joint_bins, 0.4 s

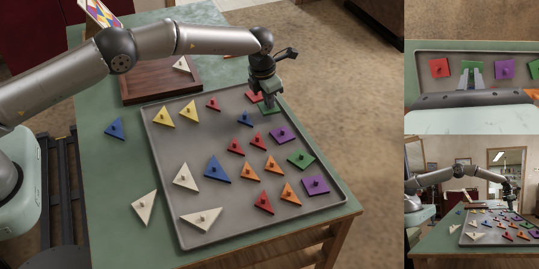R joints -5 68 4 41 -5 57 2, 805 85 60, 23 3 -97, 11 -99 0, 11. Torso joints 484. Base. Camera 395 -687 800, 18 68 -71, 95 -29 -5

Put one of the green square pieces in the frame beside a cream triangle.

116 96 126 175 127 113 143 0 128 128 128 128
